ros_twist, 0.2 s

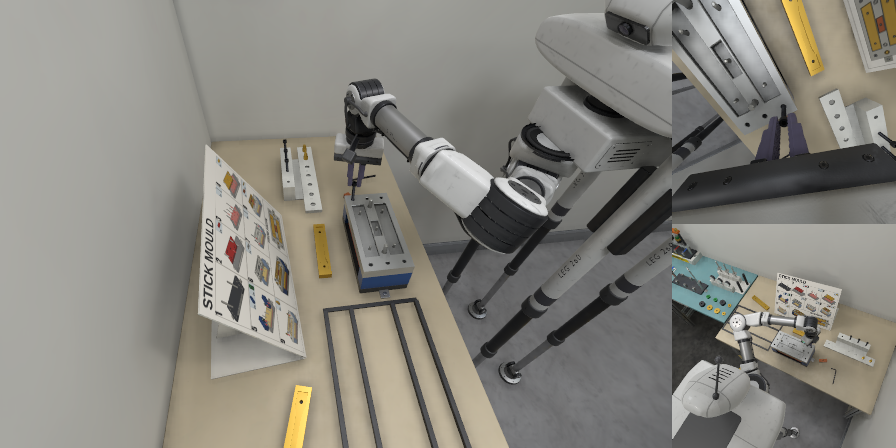R 625 -122 1022, 0 0 -100, 96 -28 0, 12. Base. Camera 813 497 1564, -16 -65 -74, -98 18 5

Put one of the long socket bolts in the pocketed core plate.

twist: {linear: {x: -0.005, y: 0.001, z: -0.127}, angular: {x: 0.00, y: 0.00, z: 0.00}}
gripper: {position: 0.000}
cmd_vel: {linear: {x: 0.000, y: 0.000}, angular: {z: 0.00}}
